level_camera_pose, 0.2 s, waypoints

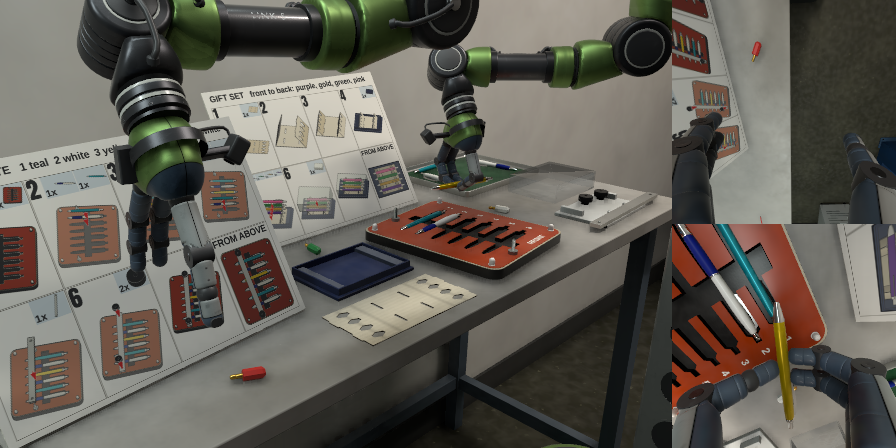R 236 384 1243, -1 100 9, -41 -8 91, 7, tips 0 -12 129, 12 12 130, -12 12 130. L -151 261 563, 0 100 0, 58 0 -82, 126, tips 0 75 145, 12 -74 147, -12 -74 147. Base. Camera 449, 0 34 94, 100 1 0
R559596561499600509459492591007t500500500i500500500m500500500 L462565391500600500558500418126t500500500i500500500m500500500 B500500500

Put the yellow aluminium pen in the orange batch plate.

R554598543493599509440489579000t500503498i500498499m500498499 L463565391
